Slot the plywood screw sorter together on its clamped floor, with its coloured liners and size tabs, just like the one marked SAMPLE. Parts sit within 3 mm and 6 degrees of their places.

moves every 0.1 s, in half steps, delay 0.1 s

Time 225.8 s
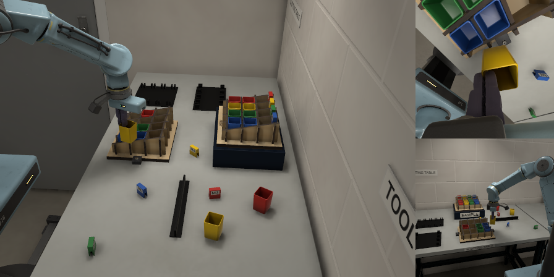C534 R435651502500600499594500467002e381562456

R524480611500468500500
R521484603502468501500
R516500583502476501500
R511514559501484498500
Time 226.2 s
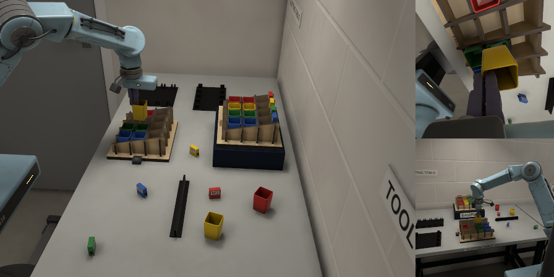C534 R439648524500600499599500489002e389570467

R508524536501490498500
R504528515500494500500
R502520505
hold
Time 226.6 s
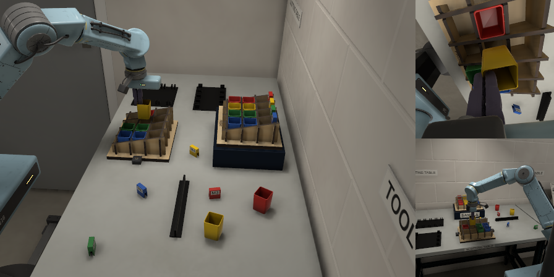C534 R441653529500600499600500494002e392573471

hold
hold
R499508497500500496500
R498516499501500494500
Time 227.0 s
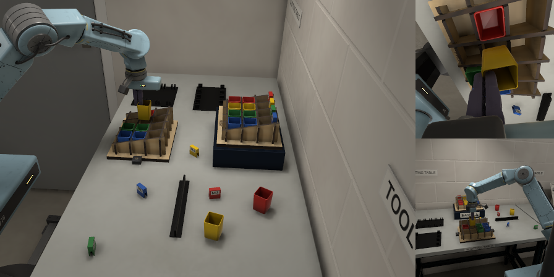C534 R441654529501600499600499494002e392573471

R498524499500500496500
R500530500
R500532500
R500532500
